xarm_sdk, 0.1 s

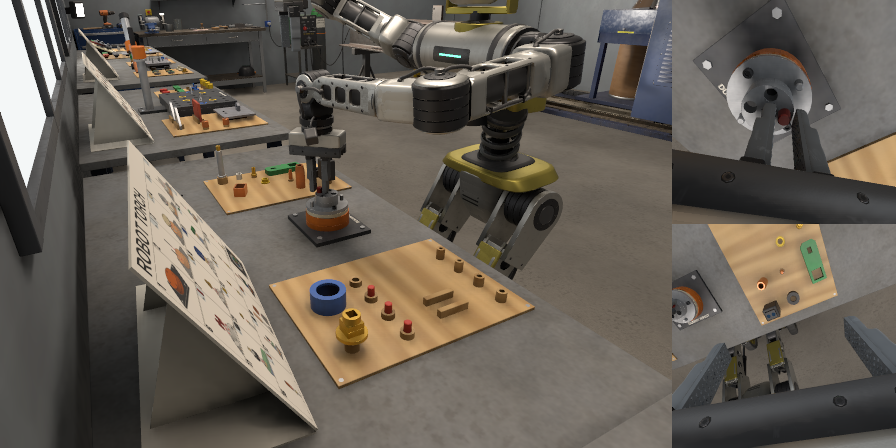R 368 -292 1141, 0 0 -100, -17 -99 0, 110. L 432 -14 874, 0 0 -100, 71 -71 0, 17. Base. Camera 814 836 1236, -40 -81 -44, -89 45 -2
right.set_servo_cartesian([367.5, -292.1, 1140.8, 179.8, 0.0, -9.8])
right.set_gripper_position(850)
left.set_servo_cartesian([431.9, -13.7, 874.3, -179.9, 0.0, 44.9])
left.set_gripper_position(135)
base.move(0.0, 0.0, 0.0)

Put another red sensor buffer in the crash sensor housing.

right.set_servo_cartesian([367.5, -292.0, 1140.5, 179.8, 0.0, -9.8])
left.set_servo_cartesian([431.9, -13.7, 879.8, -179.9, 0.0, 44.9])
left.set_gripper_position(197)
base.move(-0.1, 0.0, 0.0)
